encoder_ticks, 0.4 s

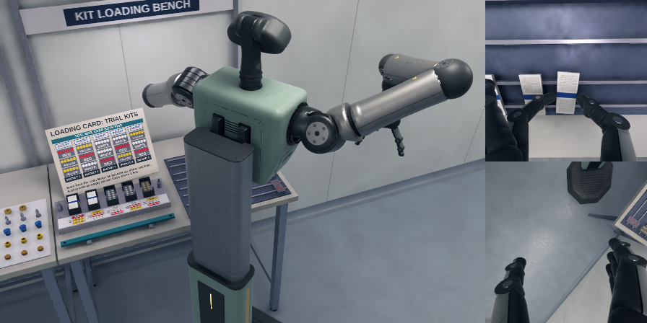R joints -27 128 32 129 -67 25 64, 411 -314 399, 0 0 -100, 0 100 0, 126, tips 0 -75 145, 23 74 147, 0 74 147, -23 74 147. L joints 26 59 -44 78 -70 -24 52, 444 474 30, 0 0 -100, -77 63 0, 32, tips 0 26 145, 23 -103 129, 0 -24 146, -23 -102 129. Torso joints 943. Base. Camera -956 -644 1312, 67 44 -60, 56 -83 1
1739,3507,2414,3518,1290,2328,2775,126,0,-75,145,23,74,147,0,74,147,-23,74,147,2348,2721,1549,2931,1249,1778,2643,32,0,26,145,23,-103,129,0,-24,146,-23,-102,129,943,0,0,2048

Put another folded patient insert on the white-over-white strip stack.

1739,3507,2413,3518,1290,2328,2775,126,0,-75,145,23,74,147,0,74,147,-23,74,147,2348,2721,1549,2932,1249,1778,2643,19,0,18,145,23,-102,129,0,-17,146,-23,-102,129,943,0,0,2048
